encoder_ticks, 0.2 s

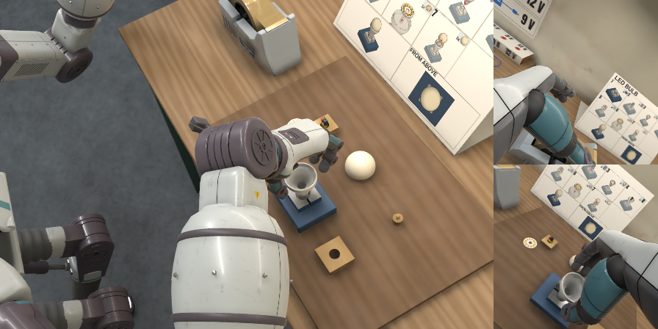R joints 105 68 -59 134 66 -78 47, 624 -217 112, 0 0 -100, 95 30 0, 64, tips 22 16 153, 34 101 155, 9 100 155. L joints 56 34 11 138 45 -84 91, 681 257 223, 50 -77 -40, -81 -58 10, 119, tips 21 13 152, 30 -130 154, 6 -130 154. Torso joints 280. Camera 460 -693 957, 9 53 -84, 92 -37 -14
3248,2820,1373,3571,2795,1165,2577,64,22,16,153,34,101,155,9,100,155,2685,2438,2168,3613,2564,1092,3079,119,21,13,152,30,-130,154,6,-130,154,280

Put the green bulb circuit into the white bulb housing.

3267,2804,1383,3566,2806,1133,2595,64,22,16,153,34,101,155,9,100,155,2685,2438,2169,3612,2565,1093,3079,119,21,13,152,30,-130,154,6,-130,154,280
